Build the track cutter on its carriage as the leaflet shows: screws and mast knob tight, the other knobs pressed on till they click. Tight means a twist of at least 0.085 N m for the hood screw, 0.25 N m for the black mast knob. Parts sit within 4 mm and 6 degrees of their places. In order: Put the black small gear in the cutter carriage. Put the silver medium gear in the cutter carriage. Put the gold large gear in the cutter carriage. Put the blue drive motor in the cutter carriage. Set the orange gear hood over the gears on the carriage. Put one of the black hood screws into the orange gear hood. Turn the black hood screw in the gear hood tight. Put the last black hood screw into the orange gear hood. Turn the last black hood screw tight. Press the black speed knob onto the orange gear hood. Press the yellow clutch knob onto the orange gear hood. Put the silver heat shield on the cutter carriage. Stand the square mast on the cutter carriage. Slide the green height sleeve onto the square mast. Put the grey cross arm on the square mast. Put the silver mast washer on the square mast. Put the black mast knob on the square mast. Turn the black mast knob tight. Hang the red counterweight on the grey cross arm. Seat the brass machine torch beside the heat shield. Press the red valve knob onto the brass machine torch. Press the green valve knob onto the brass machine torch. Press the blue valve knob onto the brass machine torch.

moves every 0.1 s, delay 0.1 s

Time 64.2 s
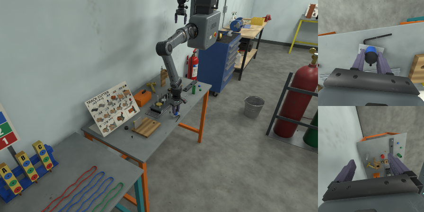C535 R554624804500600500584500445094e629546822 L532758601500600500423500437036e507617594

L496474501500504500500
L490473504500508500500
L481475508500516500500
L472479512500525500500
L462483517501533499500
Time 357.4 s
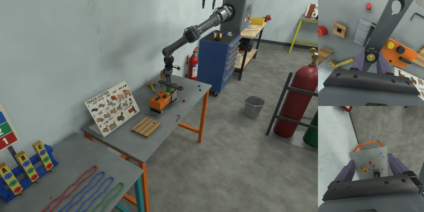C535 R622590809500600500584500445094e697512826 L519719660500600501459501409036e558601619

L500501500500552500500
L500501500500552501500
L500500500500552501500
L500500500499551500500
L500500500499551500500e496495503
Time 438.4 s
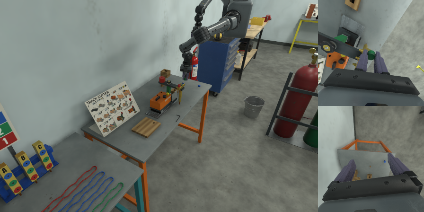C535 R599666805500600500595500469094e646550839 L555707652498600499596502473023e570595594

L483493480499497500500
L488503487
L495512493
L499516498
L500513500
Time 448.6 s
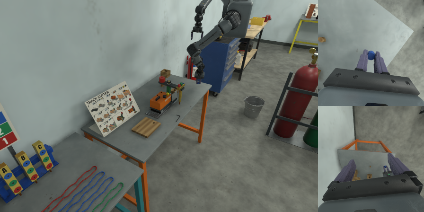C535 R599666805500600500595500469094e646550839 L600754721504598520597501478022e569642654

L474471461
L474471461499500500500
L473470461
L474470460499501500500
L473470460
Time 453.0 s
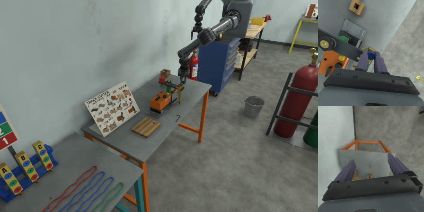C535 R599666805500600500595500469094e646549839 L552714650503598518597502475022e576597588

hold
hold
hold
hold
hold
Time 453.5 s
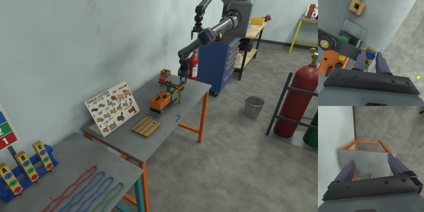C535 R599666805500600500595500469094e646549839 L552714650502598518597502475031e577596588

hold
L499498500
L499494500
L500487500
L500482500
L499479499498502500500
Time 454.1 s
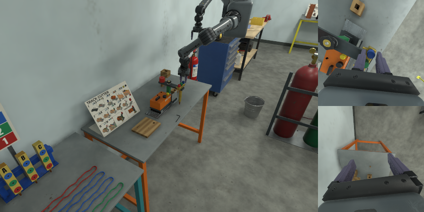C535 R599666805500600500595500469094e646549839 L552711650502598518597503475031e578595587

L497480498497504501529
L493484495495509503500
L491490490492513503500
L489497489490516504500
L488502489489516504500
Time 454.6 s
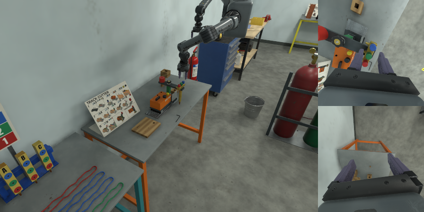C535 R599666805500600500595500469094e646549839 L549702647500599510593504463051e578592586

L492507491491513503500
L494510494494509503500
L497513497
L498513499
L500510500500500500500e495501506
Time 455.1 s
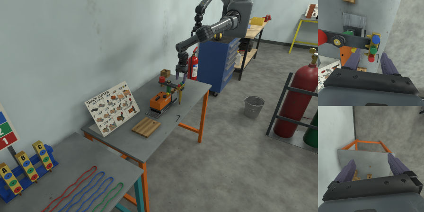C535 R599666805501600500595500469094e646549839 L545706643495600497583503444060e573593591

L501506501
L500503500
hold
L500500500
hold
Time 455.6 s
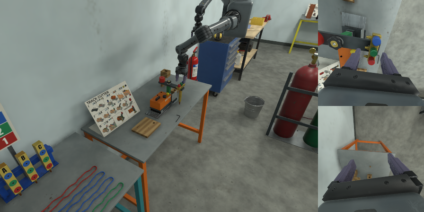C535 R599666805501600500595500469094e646549839 L545709643495600497583503444060e572593592

L500500500
L500503500
L500508500
L500514500500500499500
L500519500
L499520499500500499500
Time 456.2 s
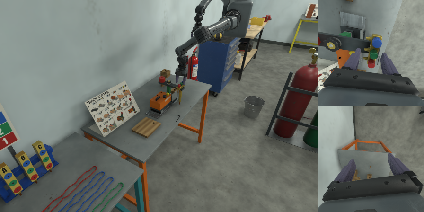C535 R599666805500600500595500469094e646549839 L544713643496600497583502445060e571595594

L499519499500500499500
L499514500500500499500
L500508500
L500504500
hold
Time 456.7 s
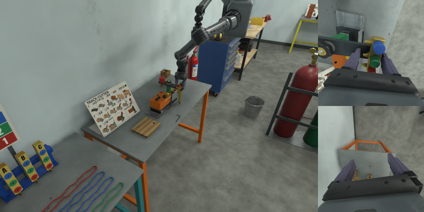C535 R599666805501600500595500469094e646549839 L544721643498600497583500445060e568599597

hold
L500499500500500500460
L500499500500500500460
L500500500500500500460
hold
L500500500500500500460
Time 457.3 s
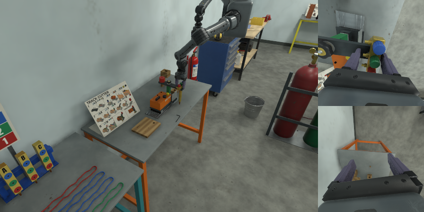C535 R599666805500600500595500469094e646549839 L544721643498600497583500445045e568599597

L500500500500500500490
L500500500500500500490
L500500500500500500490
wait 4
L499499501
L498498502500500499500
L497496504501500499500
L496494505
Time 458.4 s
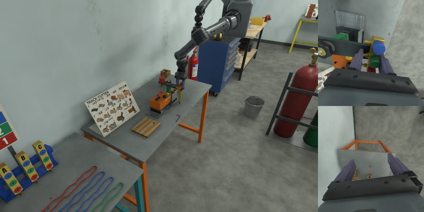C535 R600666805501600500595499469094e646549839 L544721643498600497583500444044e568599598

L496494506502499499500
L495493505502499499500
L494493504
L495494505
L496495504
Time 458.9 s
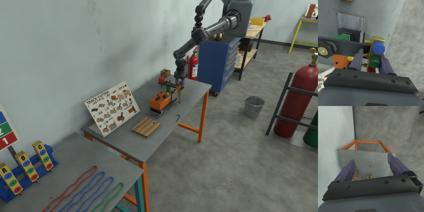C535 R600666805501600500595499469094e646549839 L543720645500600498584499445044e567599598

L497496503
L498498503
L499499502
L500500501
L500500501
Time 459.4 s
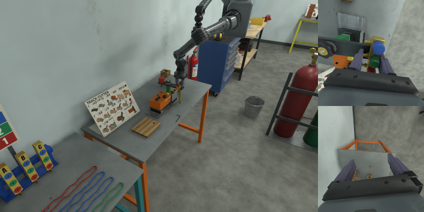C535 R600666805501600500595499469094e646549839 L543720645500600499584500445044e568599598

L500500501
L499500501
hold
hold
L500500500500500500500
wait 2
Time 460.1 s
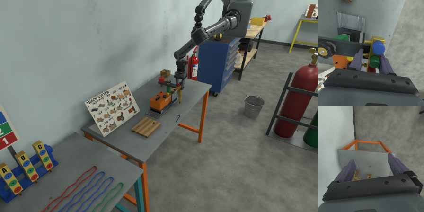C535 R599666805501600500595499469094e646549839 L544720645499600498584500445044e568599598

hold
L500500500500500500500
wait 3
L500500500500500499514
hold
hold
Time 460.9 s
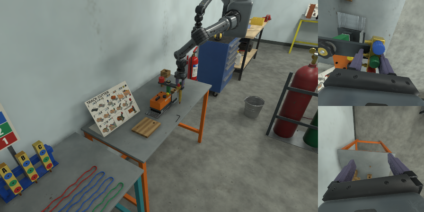C535 R599666805500600500595500469094e646549839 L544720645499600498584500445044e568599598

L500500500501500500500
hold
hold
L500499500
L500495500501500499500
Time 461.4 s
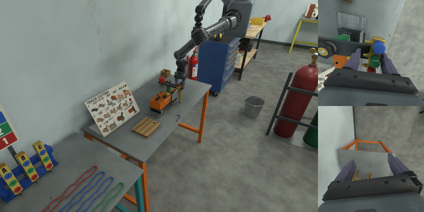C535 R599666805500600500595500469094e646549839 L544720645498600499584500445058e568599598

L500490501
L500483501
L500476501500500500536
L499468500
L499464500
